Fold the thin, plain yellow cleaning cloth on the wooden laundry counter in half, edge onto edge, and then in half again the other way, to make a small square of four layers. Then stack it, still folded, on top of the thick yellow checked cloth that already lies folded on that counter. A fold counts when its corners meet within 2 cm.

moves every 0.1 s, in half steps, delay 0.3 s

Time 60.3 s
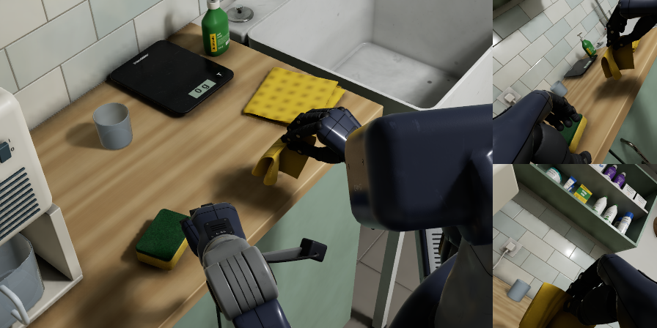C545 R511699459427547549461412527000t516538625i521554627m505551627r487548622l472549609e561728359 L484705408490594533526534410045t515483624i521423625m504423625r488423621l472420609e524715317

hold
hold
hold
hold
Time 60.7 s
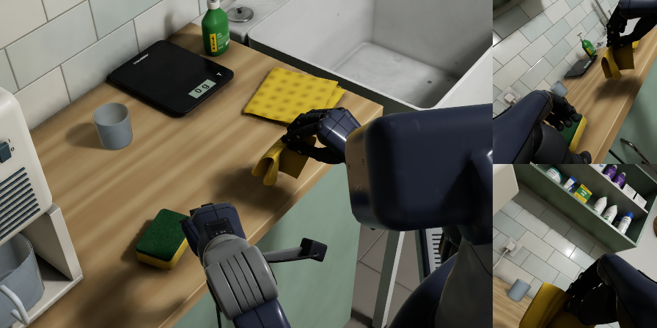C545 R511699459427547549461412527000t516538625i521554627m505551627r487548622l472549609e561728359 L484705408490594533526534410045t515483624i521423625m504423625r488423621l472420609e524715317

R500498502
R500494522
R497490546
R496488568500502498500
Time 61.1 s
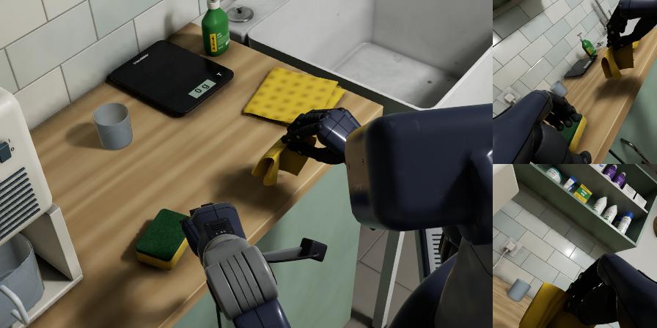C545 R511699459427547549461412527000t516538625i521554627m505551627r487548622l472549609e561728359 L484705408490594533526534410045t515483624i521423625m504423625r488423621l472420609e524715317

R497486580
R496486586500502498500
R498486588500504500500e536480591
R498488588500504500500
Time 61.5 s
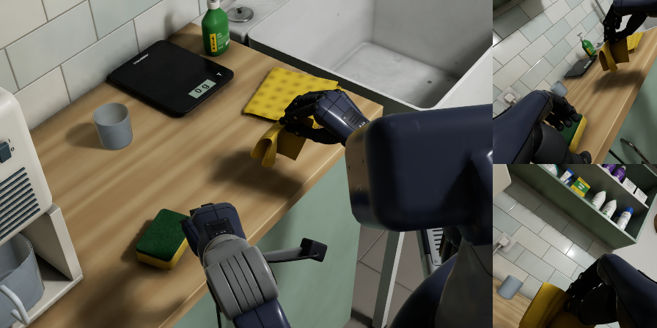C545 R510697471427548550461412527000t516538625i521554627m505551627r487548622l472549609e566728370 L484705408490594533526534410045t515483624i521423625m504423625r488423621l472420609e524715317

R498490588500504498500
R496492590
R496496590500504500500
R496500590500504500500
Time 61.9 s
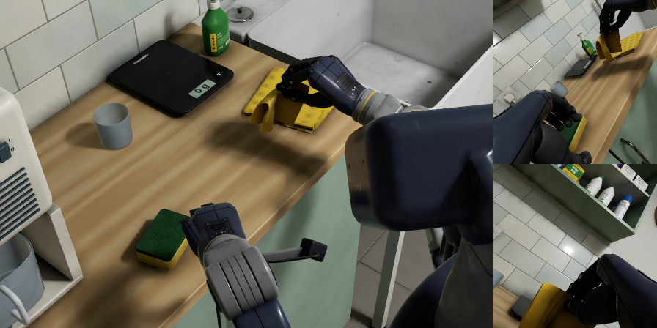C545 R510695491428548550460413528000t516538625i521554627m505551627r487548622l472549609e573724390 L484705408490594533526534410045t515483624i521423625m504423625r488423621l472420609e524715317

R496502588500504498500
R496502586500504498500
R497504584500504498500
R498504570
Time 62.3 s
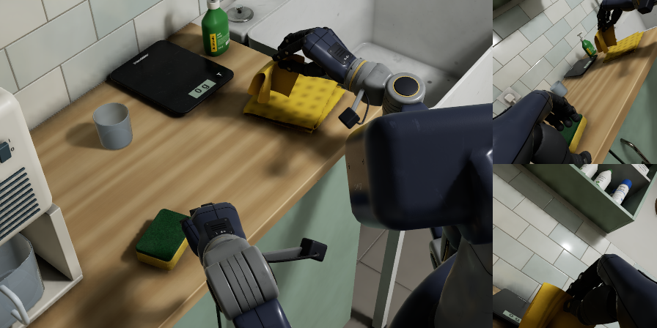C545 R508695512430549551460413529000t516538625i521554627m505551627r487548622l472549609e573716407 L484705408490594533526534410045t515483624i521423625m504423625r488423621l472420609e524715317

R500504550
R508514515500500500500
R516526484500498500500e511508491
R523536470500496500500
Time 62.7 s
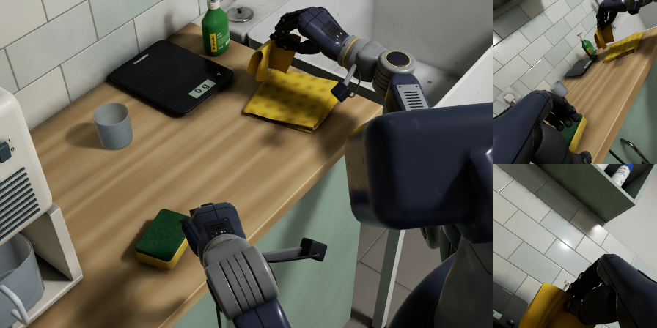C545 R508696530431550552460413530000t516538625i521554627m505551627r487548622l472549609e568704421 L484705408490594533526534410045t515483624i521423625m504423625r488423621l472420609e524715317

R524536466500494500500
R522538466498492498500
R520538466497490494500
R522536466497490492500
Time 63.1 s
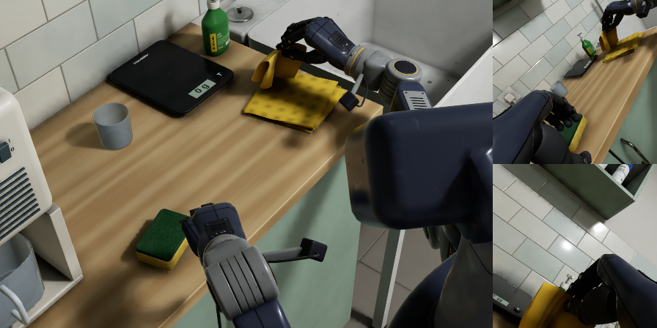C545 R511703527430550550459414529000t516538625i521554627m505551627r487548622l472549609e569704421 L484704408490594533526534410045t515483624i521423625m504423625r488423621l472420609e524715317

R524534466495490491500
R526532465493492491500
R524530464491492487500
R522524468493492487500
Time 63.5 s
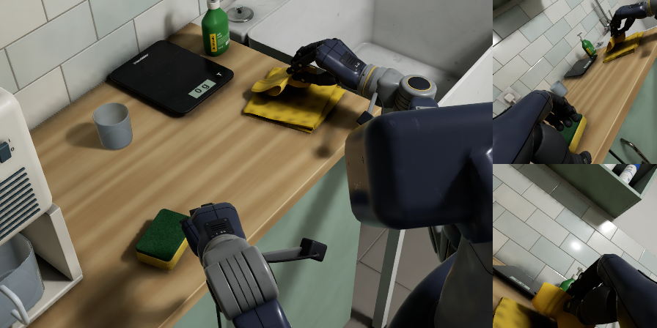C545 R516712520429555544453416528000t516538625i521554627m505551627r487548622l472549609e573708417 L484705408491594533526534410045t515483624i521423625m504423625r488423621l472420609e524715317

R517518472495492489500
R510508483497496494500
R503500492
hold
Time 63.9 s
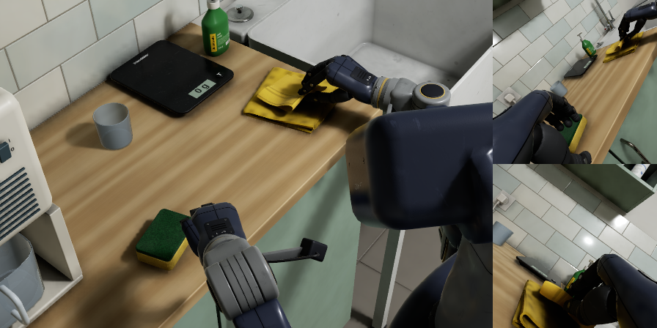C545 R521719513431563537445422530000t516538625i521554627m505551627r487548622l472549609e577710413 L484705408491594533526534410045t515483624i521423625m504423625r488423621l472420609e524715317

hold
R498496498m501483490
R498492500t504536481i498480491m500490494r500504500l499505501
R496492500t501510494i499499497m500505497r500512501l499511501
R496494500t499491499i500511499m500515499r500514500l500517500
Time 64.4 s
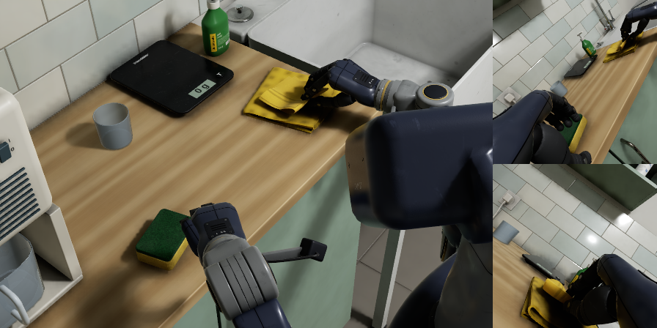C545 R522719512432564536443423530000t516538625i521554627m505551627r487548622l472549609e578711412 L484705408491594533526534410045t515483624i521423625m504423625r488423621l472420609e524715317

R498492500t499487499i500515499m501517499r500516500
R498492498t499485500i500514499m500514499r501509499l501506499
R496492498t500492501i500507500m500505500r501506499l500506500
R496494498t500498501i500501500m500499500l500504500
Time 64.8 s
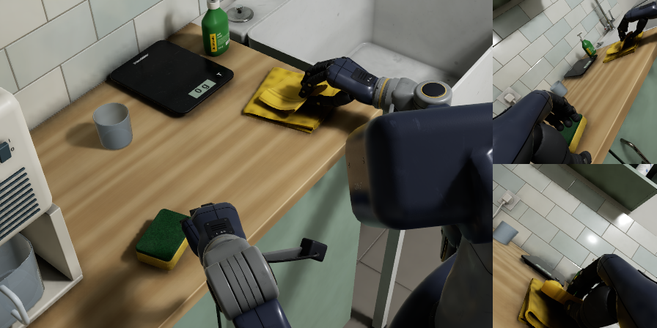C545 R521718512432564535443424530008t515537623i521559625m504560626r487560622l472562610e578710413 L484705408490594533526534410045t515483624i521423625m504423625r488423621l472420609e524715317

R496492500r500501500
R500492498i500498500
R520490486496500496500t500501500e521498494
R541484474495500489500t500497500i500503500m500504500r500504500l500504500
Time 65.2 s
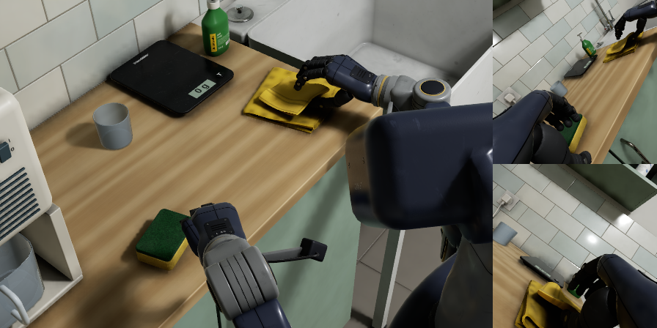C545 R521717512432564536443424530029t515525625i521569625m504568626r488568621l472569609e577710413 L484705408490594533526534410045t515483624i521423625m504423625r488423621l472420609e524715317

R554462470492500485500t500489500i500512500m500512500r500512500l500511500
R556440468490500481500l500511500
R552428470490500481500
R543430473490500483500
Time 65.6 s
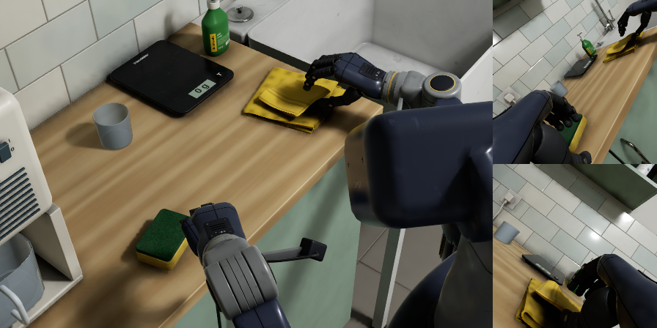C545 R527715509436569534439428532030t515524625i521569625m504569625r488570622l472572609e581710412 L484705408491594533526534410045t515483624i521423625m504423625r488423621l472420609e524715317

R534442480492500485500
R524458485493498489500e529472513
R511476491497498494500
R504490496
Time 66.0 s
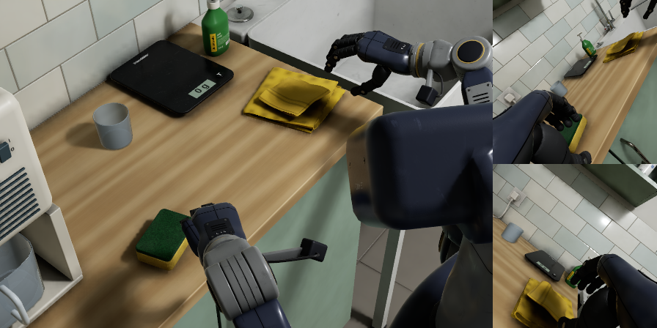C545 R538701503446580528430439537049t515515625i521579625m504579626r488580622l472581609e590707411 L484705408491594533526534410045t515483624i521423625m504423625r488423621l472420609e524715317

hold
hold
hold
R500498496
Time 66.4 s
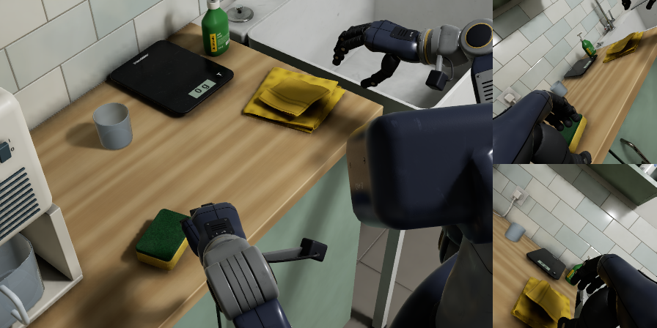C545 R540697502450582526427443538050t515515625i521579625m504579626r488580622l472581609e594703413 L484705408490594533526534410045t515483624i521423625m504423625r488423621l472420609e524715317

hold
R500496496
hold
hold
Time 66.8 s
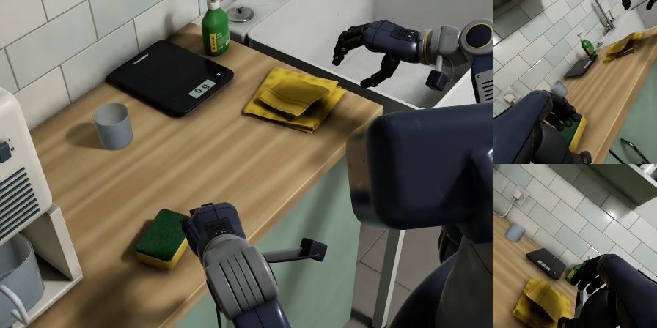C545 R540697502450582526427443538050t515515625i521579625m504579626r488580622l472581609e594703413 L484705408491594533526534410045t515483624i521423625m504423625r488423621l472420609e524715317

hold
hold
hold
hold
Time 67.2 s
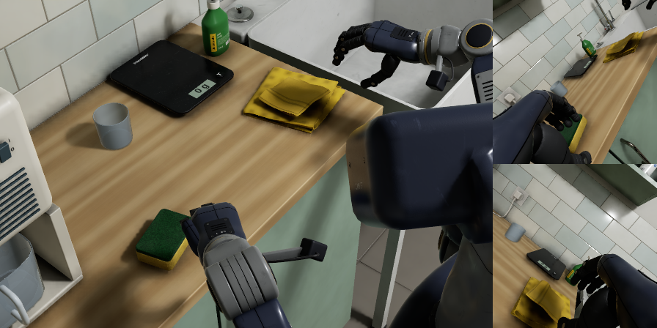C545 R540697502450582526427443538050t515515625i521579625m504579626r488580622l472581609e594703413 L484705408490594533526534410045t515483624i521423625m504423625r488423621l472420609e524715317

done
